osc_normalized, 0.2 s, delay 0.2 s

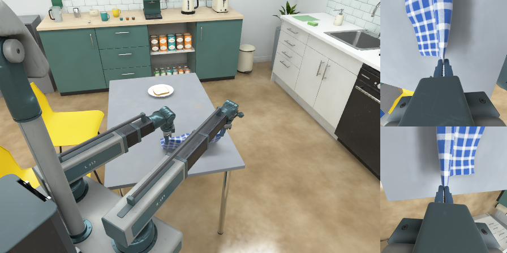R 831 -100 836, 24 24 -94, 65 68 33, 2. L 609 123 836, 24 24 -94, -67 -66 -34, 4. Camera -264 -586 1763, 68 43 -59, 54 -84 0

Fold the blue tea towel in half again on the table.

[0.008, 0.002, -0.140, -0.004, 0.005, 0.000, 0.95, 0.001, 0.001, -0.139, -0.008, 0.008, 0.001, 0.84]
